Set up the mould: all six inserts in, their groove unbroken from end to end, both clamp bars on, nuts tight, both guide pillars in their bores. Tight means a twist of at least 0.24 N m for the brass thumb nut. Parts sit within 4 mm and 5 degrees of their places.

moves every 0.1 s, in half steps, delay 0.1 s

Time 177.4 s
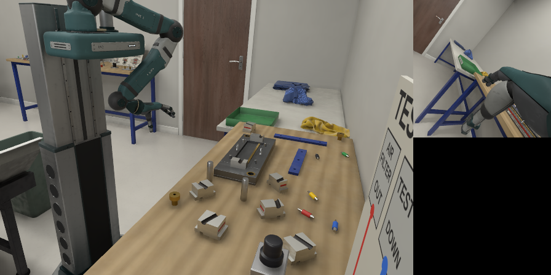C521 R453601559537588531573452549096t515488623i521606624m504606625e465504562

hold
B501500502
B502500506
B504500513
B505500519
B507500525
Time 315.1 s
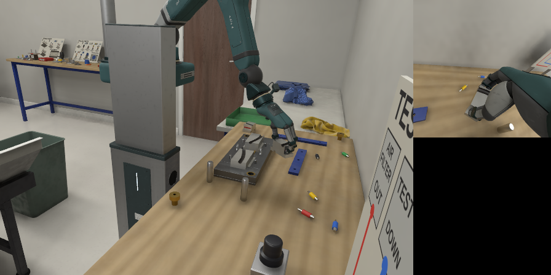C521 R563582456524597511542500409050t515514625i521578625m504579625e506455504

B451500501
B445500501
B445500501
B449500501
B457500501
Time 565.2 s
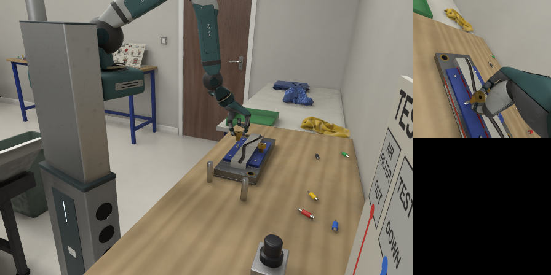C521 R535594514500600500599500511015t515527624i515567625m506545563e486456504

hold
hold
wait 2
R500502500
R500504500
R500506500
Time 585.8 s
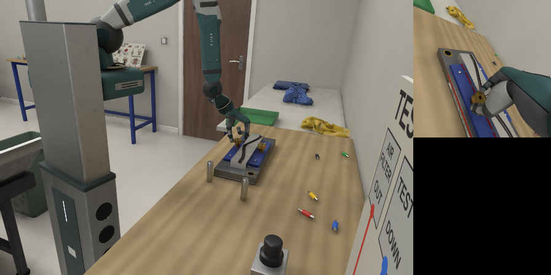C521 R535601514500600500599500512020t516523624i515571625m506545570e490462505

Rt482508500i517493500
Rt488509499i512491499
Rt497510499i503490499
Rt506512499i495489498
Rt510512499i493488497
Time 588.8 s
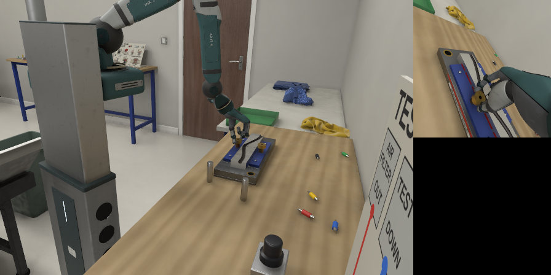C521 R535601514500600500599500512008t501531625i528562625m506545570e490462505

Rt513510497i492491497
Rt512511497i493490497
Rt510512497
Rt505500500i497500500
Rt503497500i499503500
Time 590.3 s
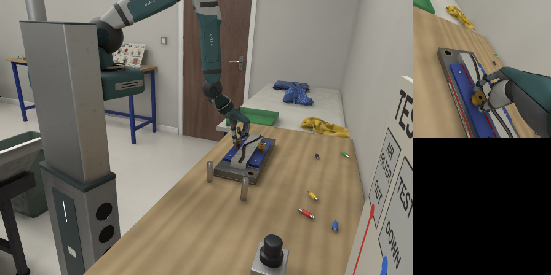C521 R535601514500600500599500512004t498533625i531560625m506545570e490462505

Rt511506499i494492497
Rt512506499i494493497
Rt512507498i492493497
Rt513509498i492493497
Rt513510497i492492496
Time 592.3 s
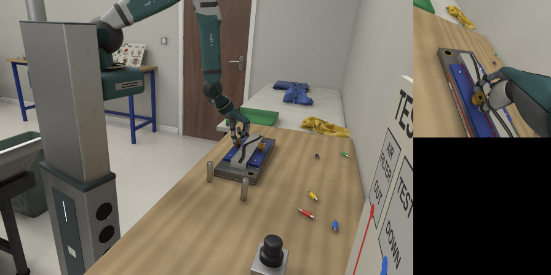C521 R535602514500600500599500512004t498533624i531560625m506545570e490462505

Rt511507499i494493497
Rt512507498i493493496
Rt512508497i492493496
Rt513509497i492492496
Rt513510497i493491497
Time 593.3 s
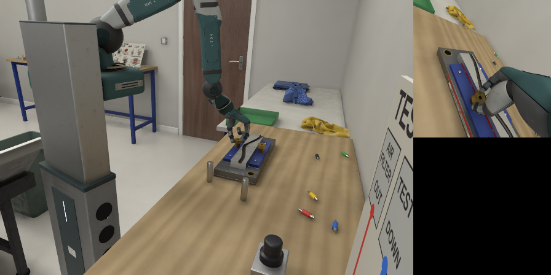C521 R535602514500600500599500512015t515526625i515567625m506545570e490463505

Rt497497500i503503500
Rt489500500i510500500
Rt483505500i516495500
Rt483509500i515492500
Rt491510499i508491499
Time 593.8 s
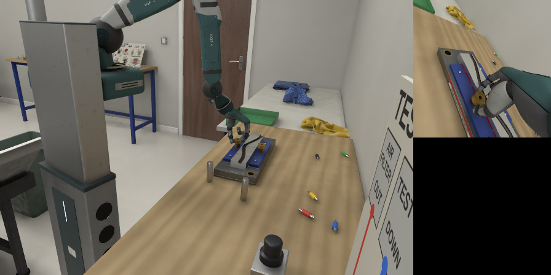C521 R535602514500600500599500512019t506523625i525570625m506545570e490462505

Rt501511499i499490498
Rt509512499i494488497
Rt510511499i493489497
R500500500t510507500i494492498
Rt511506500
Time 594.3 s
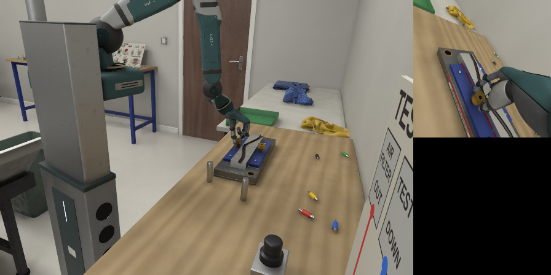C521 R535602514500600500599500512004t499533624i531560625m506545570e490462505

Rt512506499i493493497
Rt513507498i492493497
Rt514508497i492493496
Rt513510497i492491497
Rt512511497i493490497
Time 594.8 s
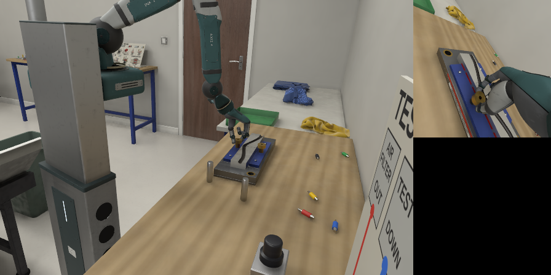C521 R535602515500600500599500512012t505528625i523565625m506545570e490462505

Rt511512497
hold
Rt503498500i499502500
Rt502495500i500505500
Rt499496500
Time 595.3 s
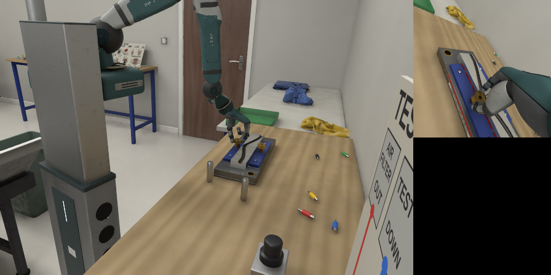C521 R535602514500600500599500512015t515526625i515568625m506545570e490463505

Rt492498500i507501500
Rt485503500i514497500
Rt482508500i517492500
Rt488509499i512491499
Rt497510499i503490499
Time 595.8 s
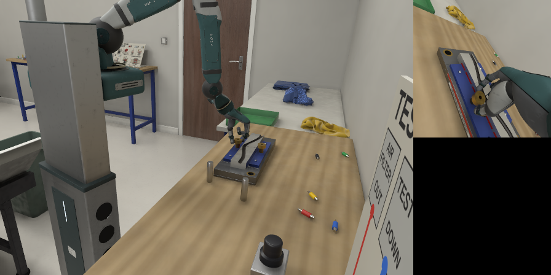C521 R535602514500600500599500512017t502525625i528568626m506545570e490462505

Rt506512499i495489498
Rt509512499i492488497
Rt511507500i494492498
hold
Rt511507499i494493497
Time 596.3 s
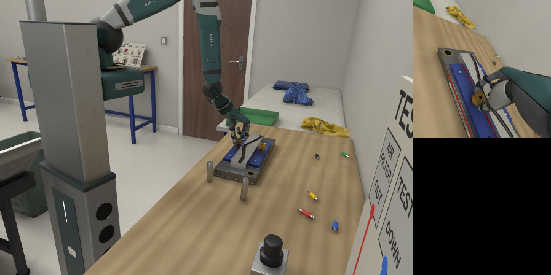C521 R535602515500600500599500512005t499533624i530560625m506545570e490462505

Rt512507498i493493496
Rt513508497i492493496
Rt513509497i491492496
Rt513510497i492491497
Rt511512497i494490497
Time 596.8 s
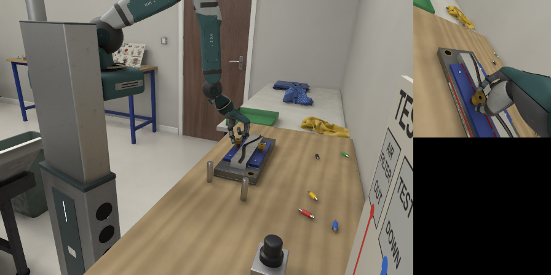C521 R535602514500600500599500512013t507528624i523565625m506545570e490463505

Rt509513497
Rt504499500i498501500
Rt502496500i499504500
Rt501496500i499504500
R500500500t495497500i504503500
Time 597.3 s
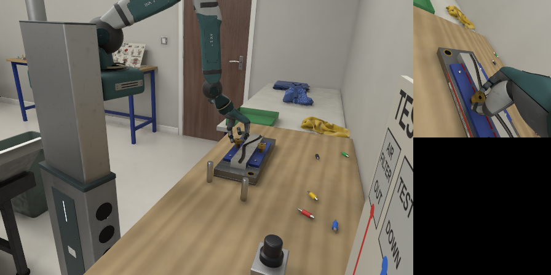C521 R535602514500600500599500512017t516525625i515569625m506545570e490463505

Rt487501500i511499500
Rt482506500i516494500
Rt485509500i515491500
Rt494510499i507491499
Rt503511499i498490498
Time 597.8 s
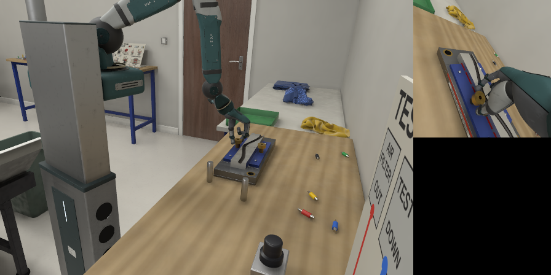C521 R535602514500600500599500512014t498526625i531566625m506545570e490463505

Rt509512499i493488497
Rt511508500
Ri494492498
Rt511507499i494493497
Rt512507499i493493497
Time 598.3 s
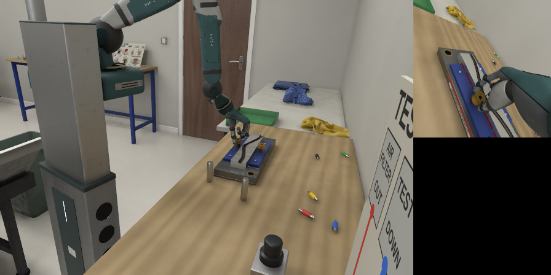C521 R535602514500600500599500512005t500532625i530560625m506545570e490463505

Rt512508498i492493497
Rt513509497i492493497
Rt513510497i492492497
Rt512511497i493490497
Rt511512497
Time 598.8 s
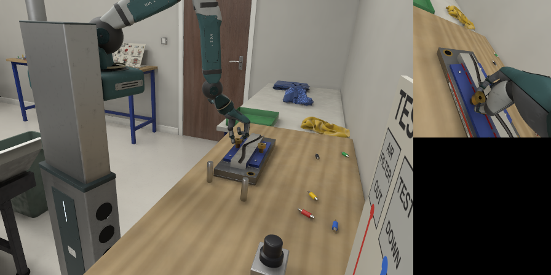C521 R535602514500600500599500512013t508527625i521566625m506545570e490463505

Rt505500500i497501500
Rt503498499i499503499
Rt501496499i499505499
Rt498497499i501503499
Rt490499500i508501500
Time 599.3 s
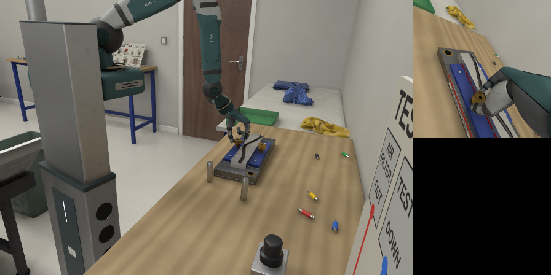C521 R535602514500600500599500512018t516524624i515570625m506545570e490463505

Rt484504500i515496500
Rt483508500i517492500
Rt489509500i510491500
Rt499511500i501490499
Rt507512499i494488498
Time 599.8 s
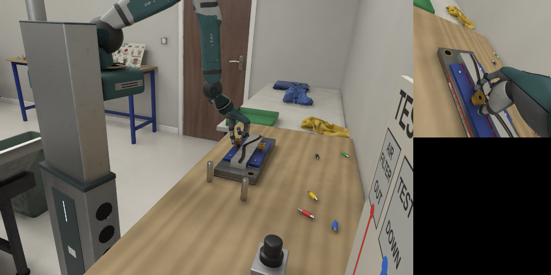C521 R535602514500600500599500512012t497528625i533565625m506545570e490463505

Rt510512499i493488497
Rt511507500i495492498
Rt511506500i494493498
Rt512506499i493493497
Rt512507498i492493497
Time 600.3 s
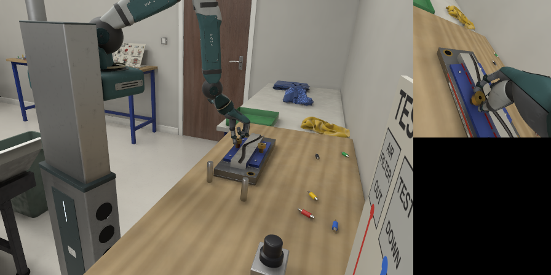C521 R535602514500600500599500512006t500532625i530561625m506545570e490463505

Rt513508497i492492496
Rt514509497i493492496
Rt513511497i494490497
Rt511512497i495489497
Rt509513497i497489497
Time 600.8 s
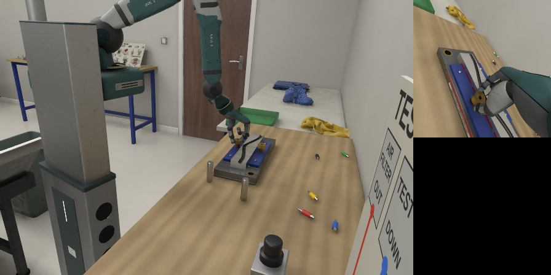C521 R535602514500600500599500512014t510527624i519566625m506545570e490463505

Rt504499500i498502500
Rt502496500i499504500
Rt501496500i500504500
Rt494497500i505502500
Rt486502500i513498500
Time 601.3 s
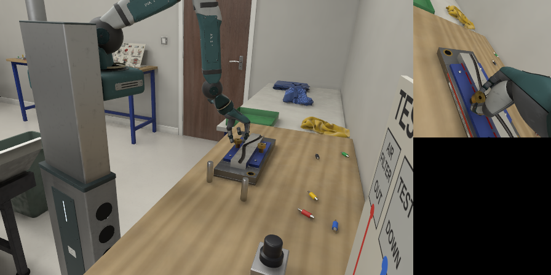C521 R535602514500600500599500512019t516523625i515571625m506545570e490463505

Rt482507500i517493500
Rt486510499i513491499
Rt495510499i504491499
Rt505511499i497490498
Rt509512499i493488497
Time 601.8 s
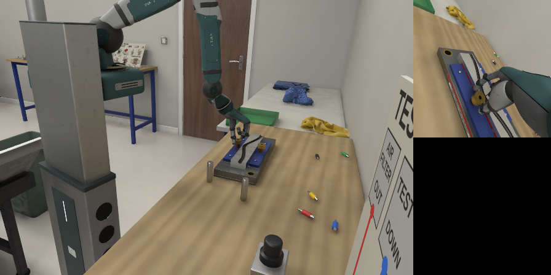C521 R535602514500600500599500512008t497531624i533562625m506545570e490463505

Rt511508500i494491498
Rt511506500i494492498
Rt512506499i494493497
Rt512507499i493493497
Rt512508498i492493497
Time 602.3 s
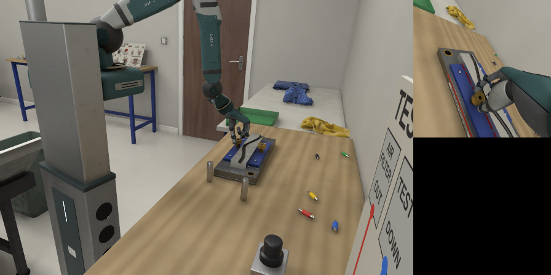C521 R535602514500600500599500512007t501531625i529561625m506545570e490462505

Rt513509497i492492496
Rt513510497i493491497
Rt512512497i494490497
Rt510512497
Rt505500500i497501500
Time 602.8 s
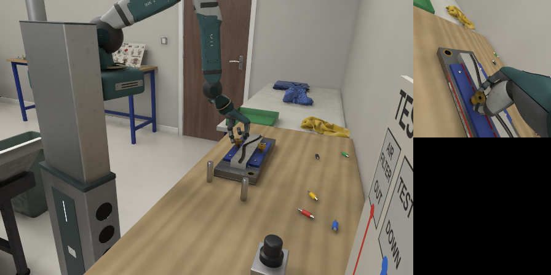C521 R535602514500600500599500512014t512526625i518567625m506545570e490463505

Rt503497500i499503500
Rt502496499i499504499
Rt497497499i503503499
Rt489500500i510500500
Rt483505500i516495500
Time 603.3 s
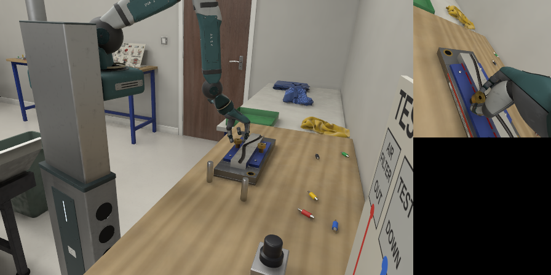C521 R535602514500600500599500512020t516523624i515571625m506545570e490463505

Rt483509500i515492500
Rt491509500i508491500
Rt501511500i499490499
Rt509512499i494488498
Rt510512499i493489497
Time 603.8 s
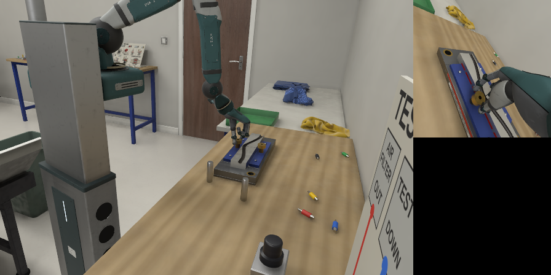C521 R535602514500600500599500512006t497532625i532561625m506545570e490463505

Rt510507499i494492497
R500500500t511507499i494493497
Rt512507499i493493497
Rt513508498i493493497
Rt513508497i492492496
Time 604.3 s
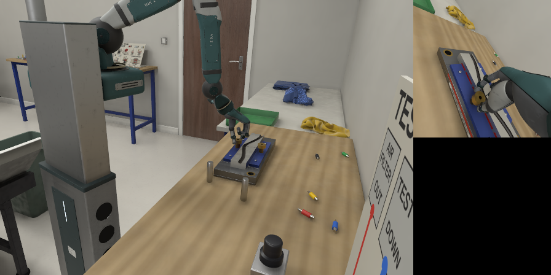C521 R535602514500600500599500512008t501531625i528562625m506545570e490463505

Rt513509497i492491496
Rt512511497i493490497
Rt511512497
Ri498489497
Rt503498500i498502500
